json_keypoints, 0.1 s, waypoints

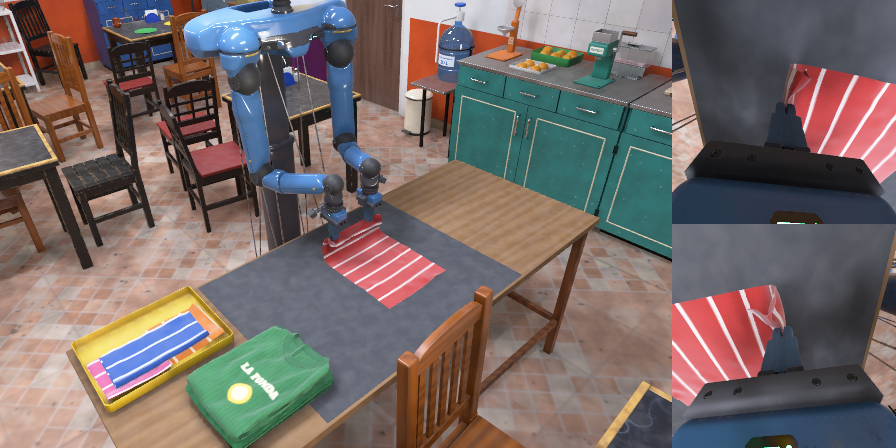R 394 -108 888, -4 0 -100, -100 0 4, 2. L 394 69 888, -4 0 -100, 100 -1 -4, 2. Base. Camera 1590 -1090 1981, -64 53 -56, 66 75 -3
{"right": {"points": [398.6, -108.7, 1008.2, 404.8, -108.4, 887.8, 382.6, -108.4, 888.7]}, "left": {"points": [399.5, 68.8, 1008.4, 405.5, 68.9, 888.0, 383.3, 69.0, 888.9]}, "base": [0.0, 0.0, 0.000]}

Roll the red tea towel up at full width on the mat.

{"right": {"points": [420.7, -107.3, 997.0, 409.1, -107.4, 877.1, 388.4, -107.4, 880.9]}, "left": {"points": [420.8, 68.5, 997.0, 409.0, 68.4, 877.1, 389.4, 68.5, 880.7]}, "base": [0.1, 0.0, 0.000]}
